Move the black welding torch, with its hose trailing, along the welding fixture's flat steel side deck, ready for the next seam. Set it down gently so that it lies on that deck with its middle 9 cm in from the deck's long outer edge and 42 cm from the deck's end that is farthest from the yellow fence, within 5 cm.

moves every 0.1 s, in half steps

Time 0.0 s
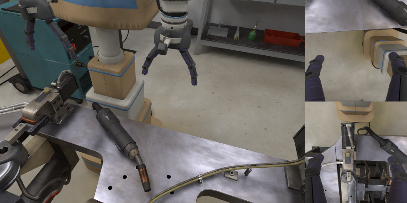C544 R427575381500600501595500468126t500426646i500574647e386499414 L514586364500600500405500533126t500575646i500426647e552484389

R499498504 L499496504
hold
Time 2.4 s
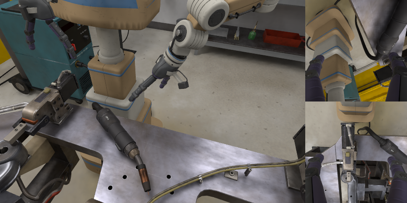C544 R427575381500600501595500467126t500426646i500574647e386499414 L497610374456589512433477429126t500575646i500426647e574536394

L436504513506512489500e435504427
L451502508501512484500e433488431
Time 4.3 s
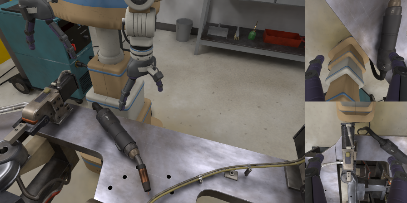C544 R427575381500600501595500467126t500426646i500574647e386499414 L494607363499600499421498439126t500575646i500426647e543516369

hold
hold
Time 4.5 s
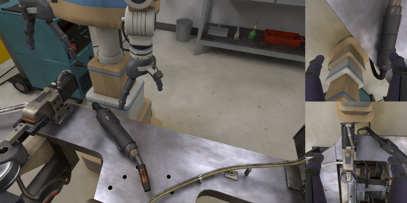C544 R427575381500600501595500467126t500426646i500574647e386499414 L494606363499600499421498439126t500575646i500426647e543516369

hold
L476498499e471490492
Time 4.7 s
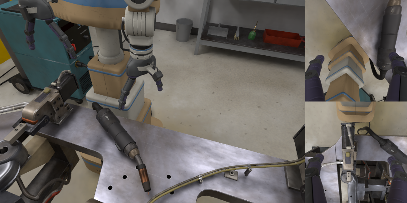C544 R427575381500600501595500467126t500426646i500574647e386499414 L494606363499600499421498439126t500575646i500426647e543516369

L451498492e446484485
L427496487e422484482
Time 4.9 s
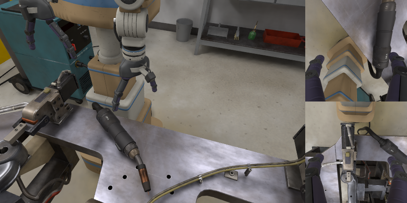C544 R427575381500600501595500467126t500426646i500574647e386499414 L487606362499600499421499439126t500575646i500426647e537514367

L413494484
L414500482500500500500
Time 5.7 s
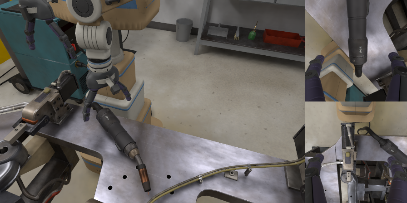C544 R427575381500600501595500467126t500426646i500574647e386499414 L468611357499600500421499439126t500575646i500426647e515517364

hold
L494528511t500489500i500511500
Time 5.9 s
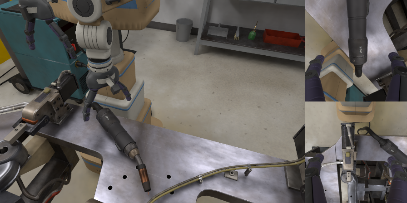C544 R427575382500600501595500467126t500426646i500574647e386499414 L468611357499600499421499439126t500575646i500426647e515517364

L490560518t500494502i500509503
L492578517t500498500i500503500
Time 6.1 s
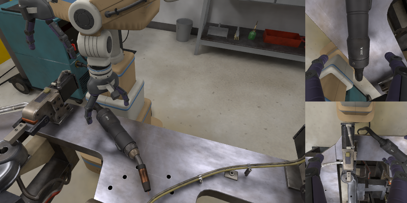C544 R427575381500600501595500467126t500426646i500574647e386499414 L467620359499600500421499439117t500568647i500434648e513521363

L496576509t500492499i500508499
L497560505t500491499
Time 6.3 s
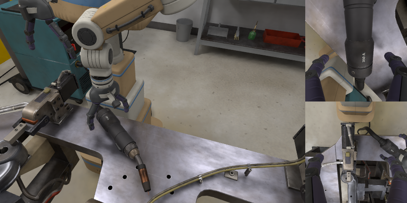C544 R427575381500600501595500467126t500426646i500574647e386499414 L467628359500600500421499439109t500563647i500438648e512527363

L499542504i500503500
L500520502t500492502i500514502
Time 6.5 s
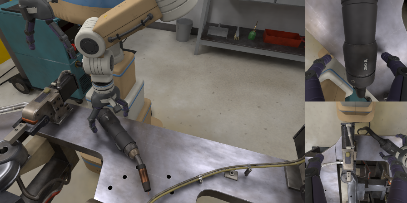C544 R427575381500600501595500468126t500426646i500574647e386499414 L467632359499600500421499439103t500559646i500440647e511530363

Lt500501500i500501500
Lt500501499i500500499
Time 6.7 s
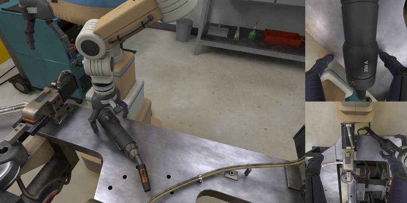C544 R427575382500600501595500468126t500426646i500574647e386499414 L467632359499600499421499439097t500558647i500445648e511531363

Lt500501499i500502499
Lt500488501i500518500
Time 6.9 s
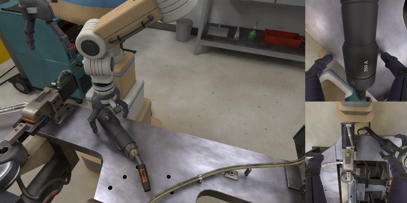C544 R427575381500600501595500467126t500426646i500574647e386499414 L466632359499600499421499439096t500558646i500445647e511531363

Lt500477500i500534497
Lt500492499i500504499
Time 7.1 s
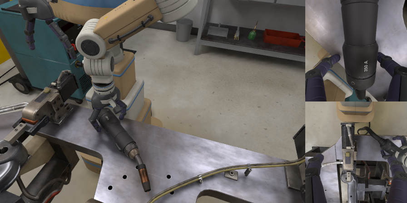C544 R427575381500600501595500467126t500426646i500574647e386499414 L466632359499600499421499439061t500543647i500466647e511531363

Lt500498498i500505499
Lt500501499i500510500
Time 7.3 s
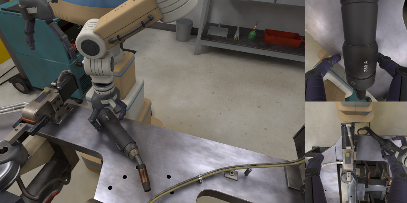C544 R427575381500600501595500467126t500426646i500574647e386499414 L466632359499600499421499439066t500545646i500462647e511531363

Lt500495500i500512500
Lt500489500i500512500
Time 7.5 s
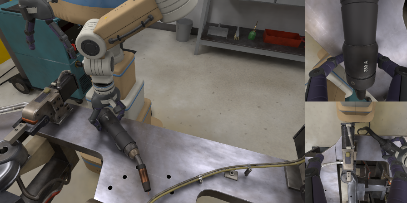C544 R427575381500600501595500467126t500426646i500574647e386499414 L466632359499600499421499439053t500541646i500472647e511531363

Lt500488500i500505500
Lt500501500i500505500
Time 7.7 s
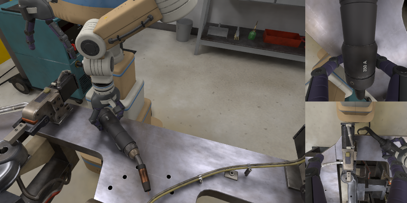C544 R427575381500600501595500467126t500426646i500574647e386499414 L466632359499600499421499439046t500538646i500475647e511531363

L501498504i500505500
Lt500491498i500513496
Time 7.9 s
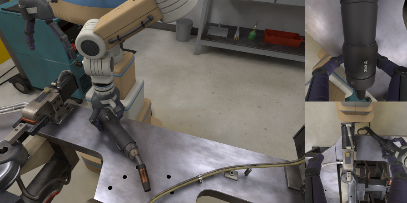C544 R427575381500600501595500467126t500426646i500574647e386499414 L466632359499600499421499439047t500540646i500476647e511531363

Lt500478496i500523491
Lt500470492i500531484
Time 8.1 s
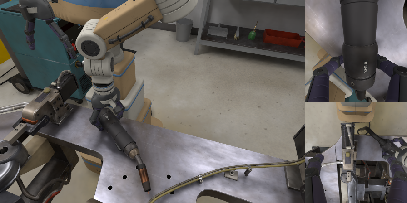C544 R427575381500600501595500468126t500426646i500574647e386499414 L466633359499600499421499439042t500537646i500478646e511531363

L499494504t500473493i500531485
L501484504t500474493i500533484
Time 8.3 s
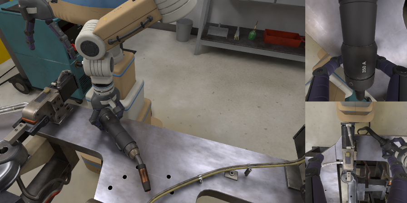C544 R427575381500600501595500467126t500426646i500574647e386499414 L466633359499600500421499439041t500535645i500478646e511531363

L504470503i500534484
L506452501i500535483
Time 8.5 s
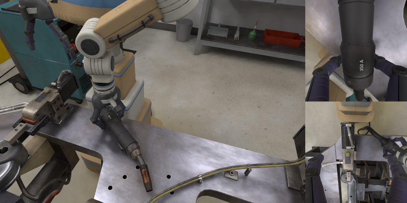C544 R427575381500600501595500467126t500426646i500574647e386499414 L467631359500600500421500439041t500533645i500475648e511530363

L506436499
L513420498
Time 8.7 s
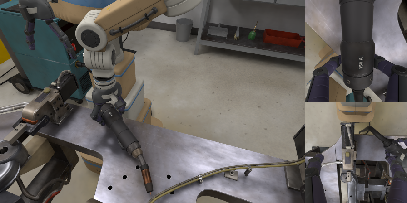C544 R427575381500600501595500467126t500426646i500574647e386499414 L468626359499600500421499439041t500533645i500475648e513527363

L515428497
L511450496e516466501
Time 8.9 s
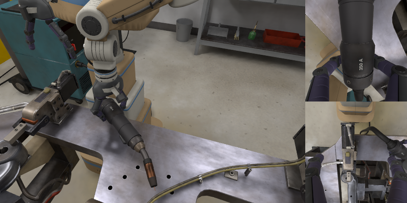C544 R427575381500600501595500467126t500426646i500574647e386499414 L470620358499600499421499439041t500533645i500475648e516523363

Le502480500
L500484502500500500500
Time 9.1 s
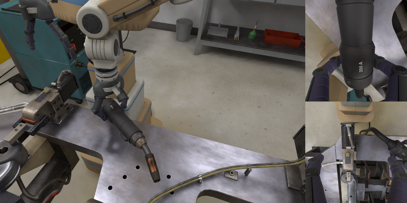C544 R427575381500600501595500467126t500426646i500574647e386499414 L471619358499600499421499439041t500533645i500475648e517521363

L497484504
hold
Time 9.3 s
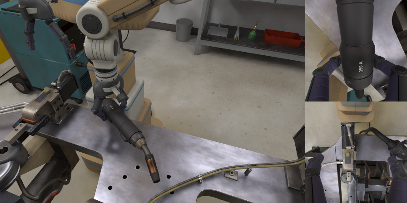C544 R427575381500600501595500467126t500426646i500574647e386498414 L470620358499600500421499439041t500533645i500475648e516521363

L506482501
L524482495500498500500
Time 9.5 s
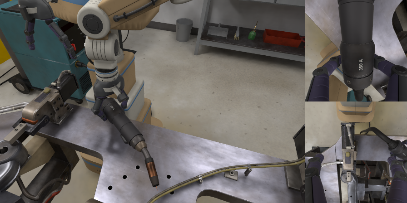C544 R427575381500600501595500467126t500426646i500574647e386498414 L471619357499600500421499439041t500533645i500475648e517521363

L545482489500496500500
L566482485498496500500
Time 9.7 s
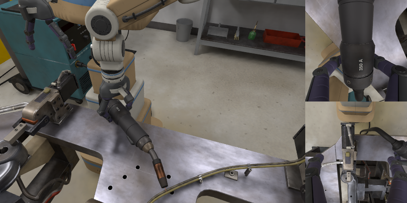C544 R427575381500600501595500467126t500426646i500574647e386498414 L477619356499600500422499437041t500533645i500475648e521521363

L577484481498496500500
L580486478500496500500
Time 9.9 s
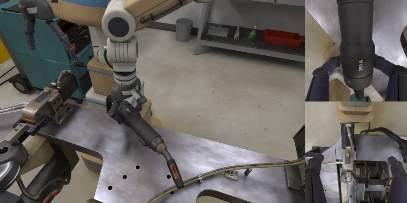C544 R427575381500600501595500467126t500426646i500574647e386498414 L483619354499600499423499436041t500533645i500475648e529521364

L582484476500496500500
L580484480498496500500
